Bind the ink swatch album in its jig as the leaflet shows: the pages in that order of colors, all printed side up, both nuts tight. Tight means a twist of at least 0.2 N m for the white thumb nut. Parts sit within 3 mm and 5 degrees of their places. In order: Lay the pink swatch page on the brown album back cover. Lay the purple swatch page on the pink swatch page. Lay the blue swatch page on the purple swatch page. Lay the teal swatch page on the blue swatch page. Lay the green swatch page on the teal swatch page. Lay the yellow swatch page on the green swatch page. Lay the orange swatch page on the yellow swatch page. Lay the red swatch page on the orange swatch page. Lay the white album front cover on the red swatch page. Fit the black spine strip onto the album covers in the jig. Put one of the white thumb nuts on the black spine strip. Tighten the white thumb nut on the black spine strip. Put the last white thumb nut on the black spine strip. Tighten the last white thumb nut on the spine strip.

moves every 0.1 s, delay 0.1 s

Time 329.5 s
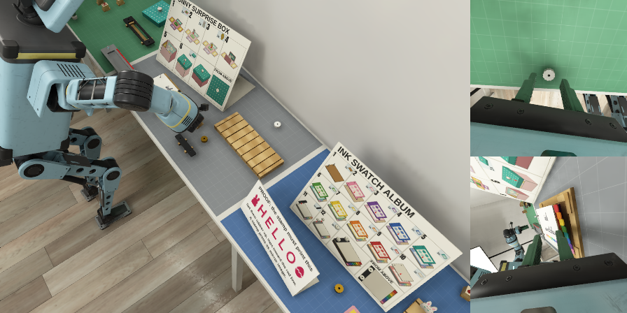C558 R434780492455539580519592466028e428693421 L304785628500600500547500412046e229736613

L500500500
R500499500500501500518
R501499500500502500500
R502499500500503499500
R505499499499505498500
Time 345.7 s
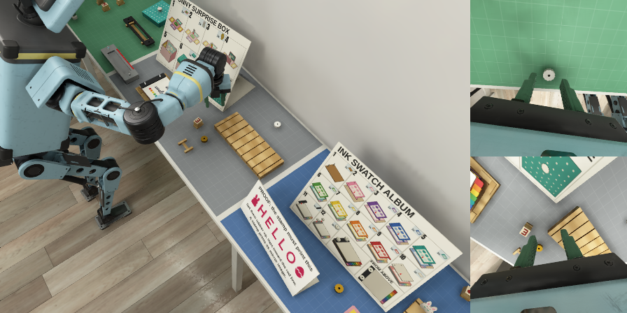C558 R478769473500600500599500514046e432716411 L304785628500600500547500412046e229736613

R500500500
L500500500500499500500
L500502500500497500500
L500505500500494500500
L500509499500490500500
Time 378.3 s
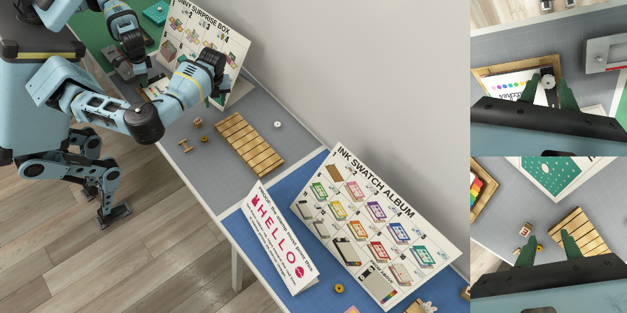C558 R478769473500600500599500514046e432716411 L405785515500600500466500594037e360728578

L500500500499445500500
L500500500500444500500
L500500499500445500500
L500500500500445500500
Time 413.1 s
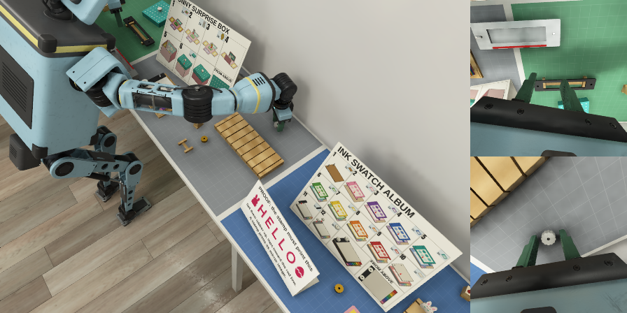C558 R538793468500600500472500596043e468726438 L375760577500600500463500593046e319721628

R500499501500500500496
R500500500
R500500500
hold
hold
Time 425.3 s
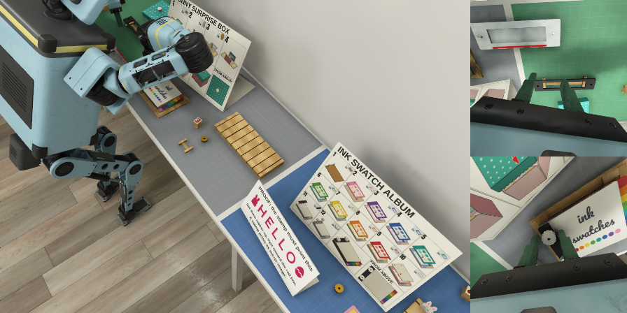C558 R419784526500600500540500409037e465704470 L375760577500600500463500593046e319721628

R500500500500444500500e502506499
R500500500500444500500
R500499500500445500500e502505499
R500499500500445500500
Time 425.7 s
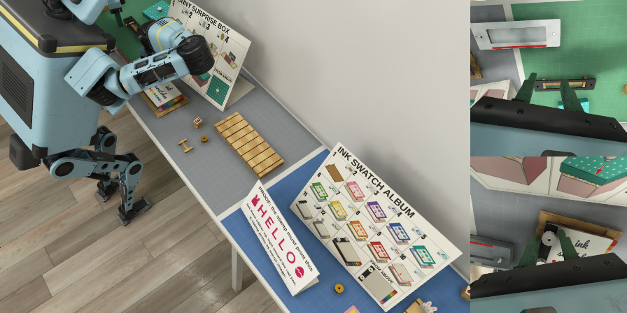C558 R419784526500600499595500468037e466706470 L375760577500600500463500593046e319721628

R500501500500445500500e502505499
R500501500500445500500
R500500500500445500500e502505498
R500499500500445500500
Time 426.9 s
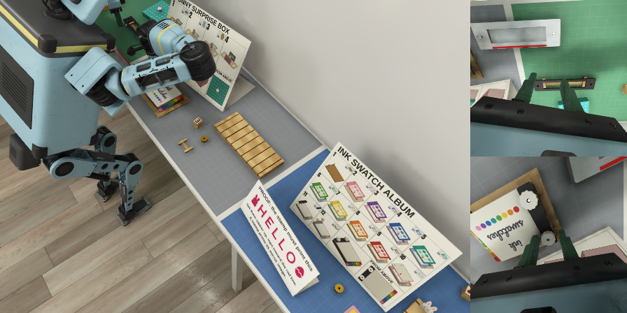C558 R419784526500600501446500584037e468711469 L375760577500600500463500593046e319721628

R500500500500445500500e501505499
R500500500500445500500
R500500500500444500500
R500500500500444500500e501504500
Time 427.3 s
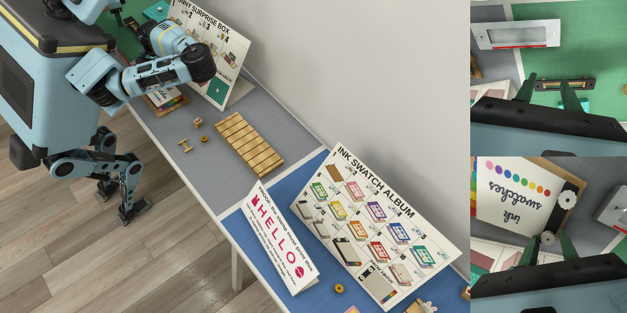C558 R419784525500600500402500518037e468713469 L375760577500600500463500593046e319722628

R500500500500448500500
R500500500500468500500
hold
R500500500500498500500
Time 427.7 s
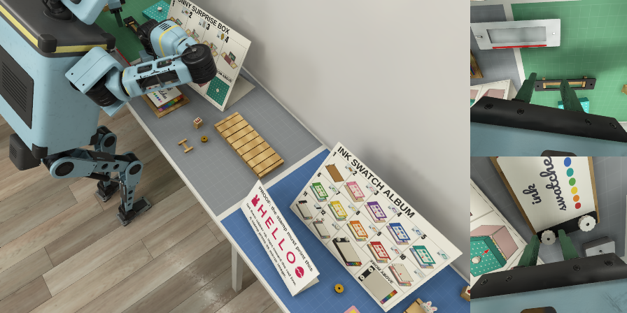C558 R419784526500600500413500451037e468713468 L375760577500600500463500593046e319721628

hold
hold
R500500500500501500496
hold
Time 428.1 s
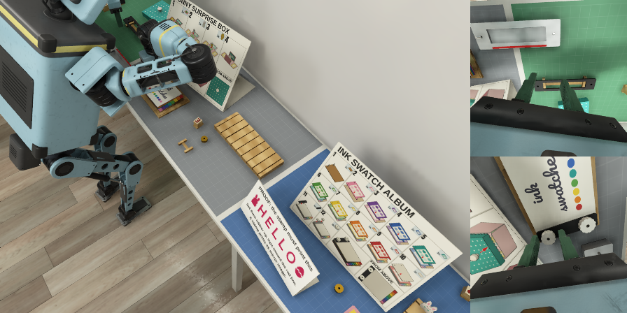C558 R419784526500600500414500450037e468713468 L375760577500600500463500593046e319721628

R500500500500500500496
hold
R500500500500500500496
hold
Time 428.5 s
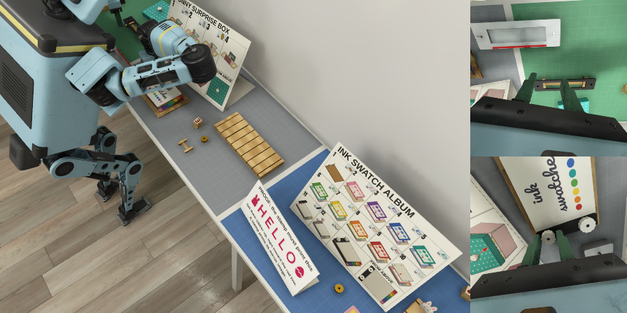C558 R419784526500600500413500450030e468713468 L375760577500600500463500593046e319721628

R500500500500500500496
hold
R500500500500504500496
R500500500500523500500e500501500
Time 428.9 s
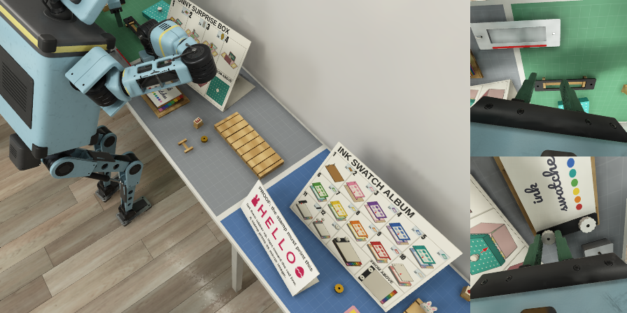C558 R419784526500600500413500450025e468713468 L375760577500600500463500593046e319721628

R500500500500543500500
R500500500500553500500e499498501
R500501500500555500500
R500501500500556500500e500498500
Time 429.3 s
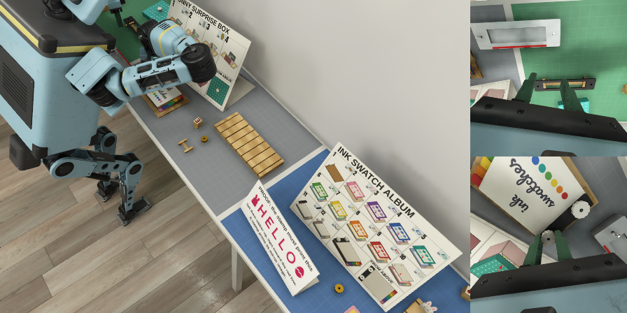C558 R419784526500600500400500501025e468713468 L375760577500600500463500593046e319721628

R500500500500555500500
R499500500500556500500e499498502
R499500500500556500500
R499501500500556500500e500498501
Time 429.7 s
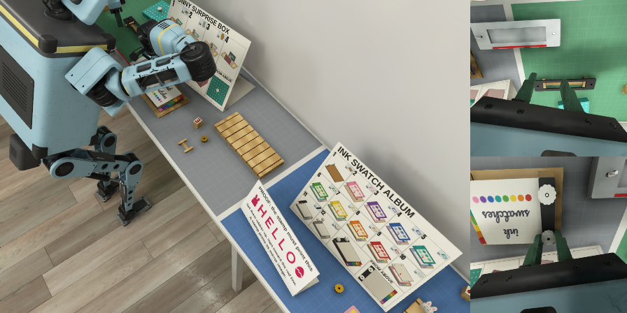C558 R419784526500600500433500574025e468711469 L375760577500600500463500593046e319721628

R499501500500556500500
R499501500500555500500e499497501
R499501501500556500500
R499501501500556500500e500498501
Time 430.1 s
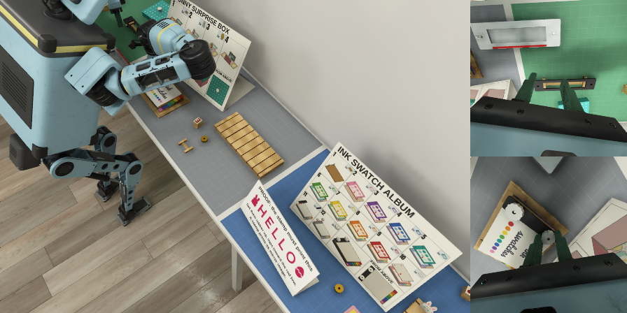C558 R419784526501600500508500600025e467710469 L375760577500600500463500593046e319721628

R499501501501555500500
R499501501501555500500e500498500
R499501501501556500500
R499501501500556500500
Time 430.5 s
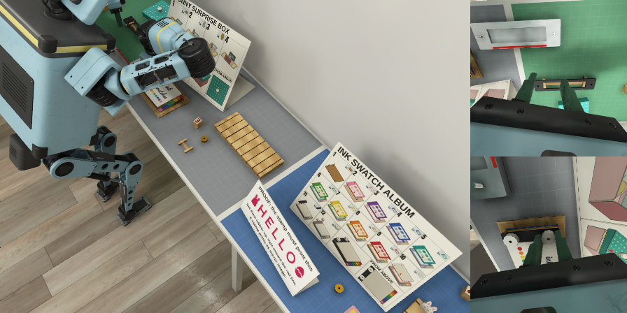C558 R419784525501600499578500562025e467708469 L375760577500600500463500593046e319721628

R499501501500556500500e499497501
R499501502501556500500
R499501502501556500500e500498500
R500501501501556500500
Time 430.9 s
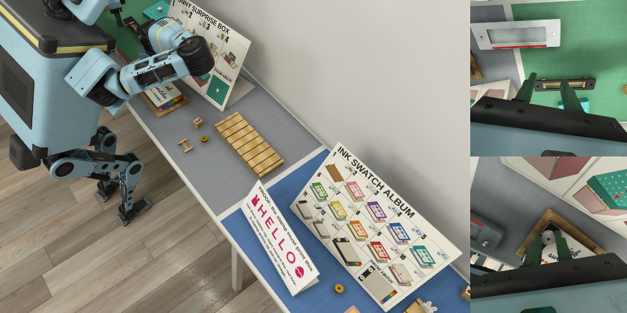C558 R419784525500600499599500484025e466706470 L375760577500600500463500593046e319722628

R500501501501555500500e499497500
R500501501500555500500
R500501501500556500500e499496501
R500501501500556500500
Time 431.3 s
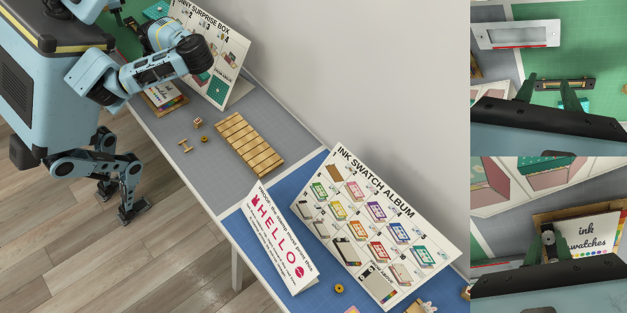C558 R419784525500600499556500417025e466704470 L375760577500600500463500593046e319721628

R500501501500556500500e499496500
R500501501500556500500
R500501501500552500500e499496500
R500501501500533500500
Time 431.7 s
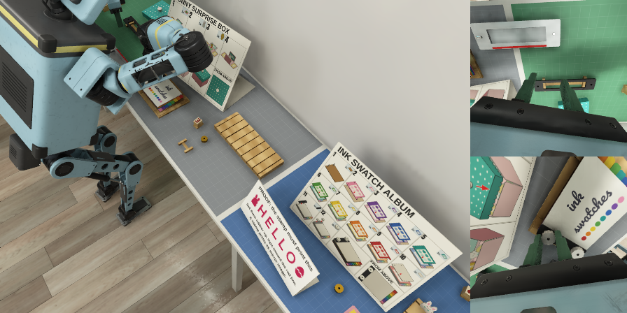C558 R419784525500600500477500403025e465702470 L375760577500600500463500593046e319721628

hold
R500500500500502500500
hold
hold
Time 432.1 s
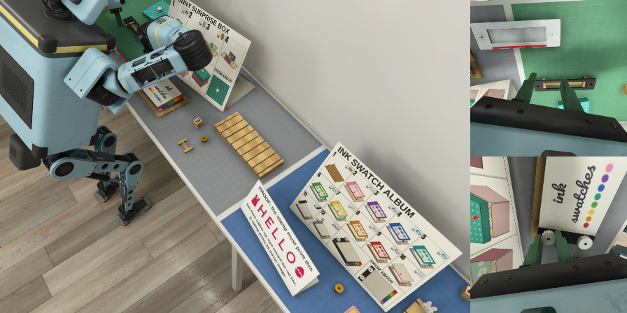C558 R419784525499600500450500414025e464701470 L375760577500600500463500593046e319721628

R500501500500499500514
R500501500500499500512
hold
hold
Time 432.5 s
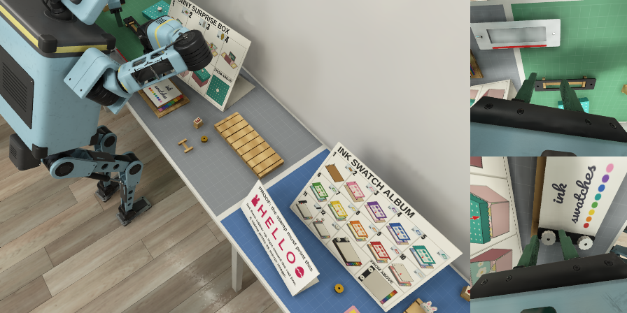C558 R419784525500600500450500413037e465701470 L375760577500600500463500593046e319721628

R500499500500497500500
R500500500500478500500
R500500500500457500500e502505499
R500500500500446500500
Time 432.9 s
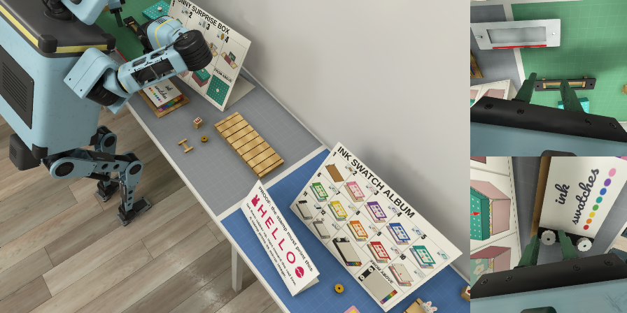C558 R419784525500600500462500408037e465701470 L375760577500600500463500593046e319721628

R501500500500444500500
R500500500500444500500e503506500
R500500500500445500500
R500501500500445500500e503506499
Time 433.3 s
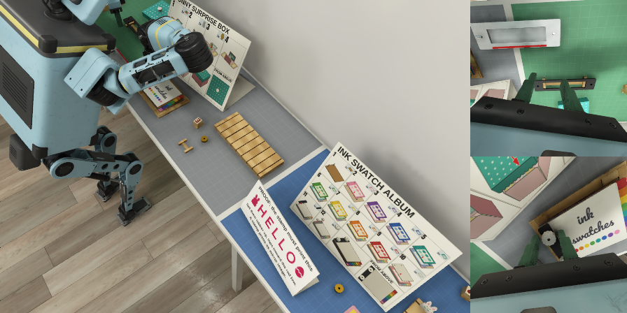C558 R419784525500600499541500409037e465704470 L375760577500600500463500593046e319721628

R500501500500445500500
R500500500500445500500e502505499
R500499500500445500500
R500500500500444500500e502506499
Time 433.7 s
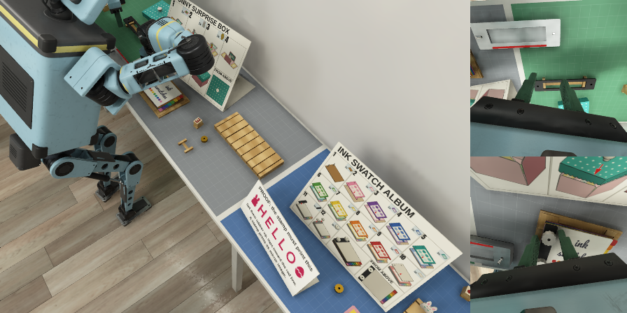C558 R419784526500600499594500467037e466706470 L375760577500600500463500593046e319721628

R500500500500444500500
R500500500500445501500
R500500500500444500500e502505499
R500500500500444500500
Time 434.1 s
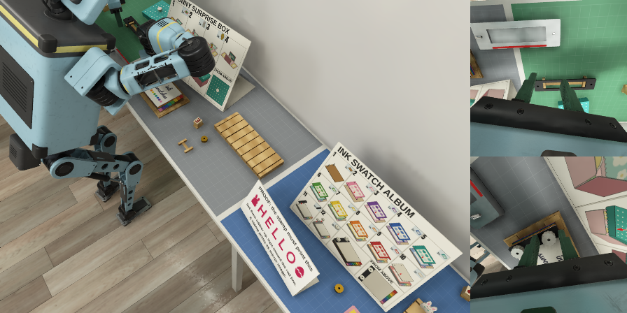C558 R419784526500600500588500547037e467707470 L375760577500600500463500593046e319721628

R500501500500445500500e501505500
R500500501500444500500
R500500501500444500500e501505500
R500499501500444500500
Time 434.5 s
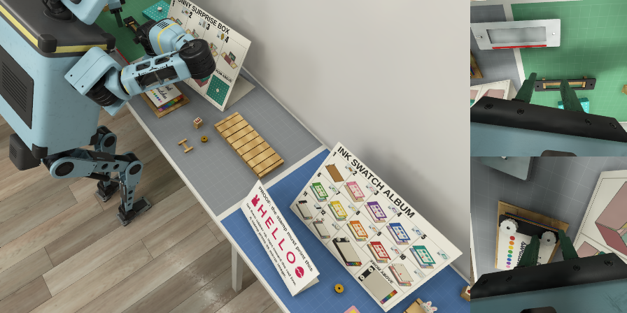C558 R419785526501600500526500597037e467709469 L375760577500600500463500593046e319721628

R500501500500444500500e502505498
R500500499500445500500
R500500499500445500500e501505499
R500499500500444500500
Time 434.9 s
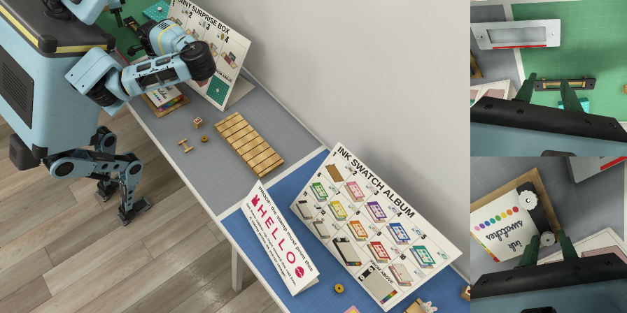C558 R419785526500600501447500584037e468711469 L375760577500600500463500593046e319721628

R500500500500444500500e501505499
R500501500500445500500
R500500500500445500500e501504499
R500499500500445500500
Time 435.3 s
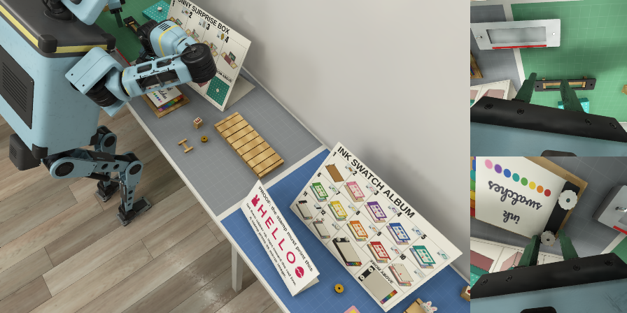C558 R419785526500600501402500518037e468713468 L375760577500600500463500593046e319721628

R500501500500448500500e501504500
R500500500500467499500
R500500500
hold
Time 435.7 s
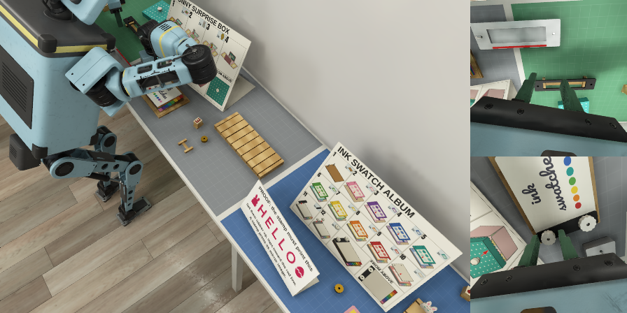C558 R419784526500600501413500451037e468714468 L375760577500600500463500593046e319721628

hold
R500500500500500500496
hold
R500500500500500500496
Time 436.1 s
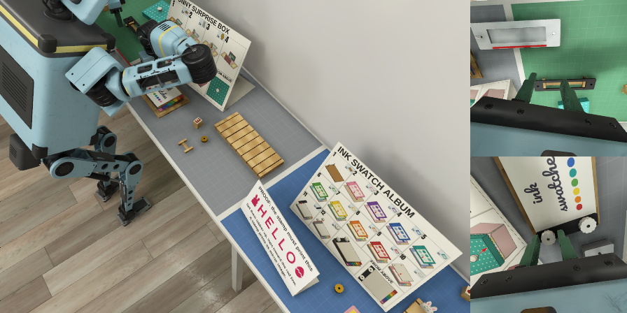C558 R419784526500600501413500450033e468714469 L375760577500600500463500593046e319721628

R500500500500500500496
R500500500500500500496
R500500500500500500496
R500500500500500500496
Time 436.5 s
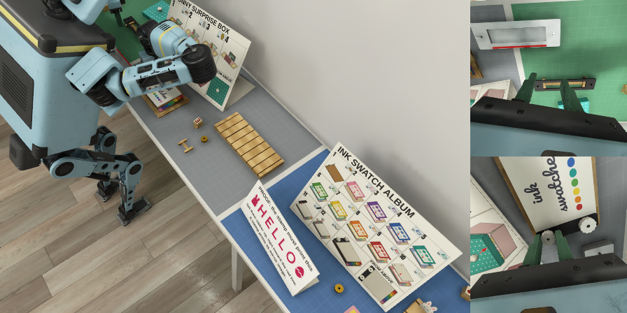C558 R419784526500600501413500450025e468714469 L375760577500600500463500593046e319721628

hold
R500500500500504500496
R500500500500523500500
R500500500500544500500e500499500
R500500500500554500506
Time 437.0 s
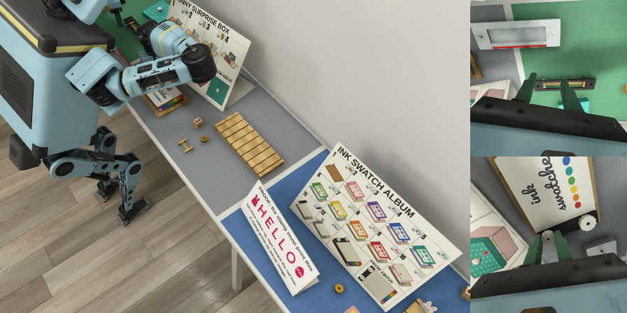C558 R419784526500600501407500462025e468713469 L375760577500600500463500593046e319721628

R500500500500555501500e500499499
R500500500500555501500
R499500500500556500500e499498502
R499500500500556500500
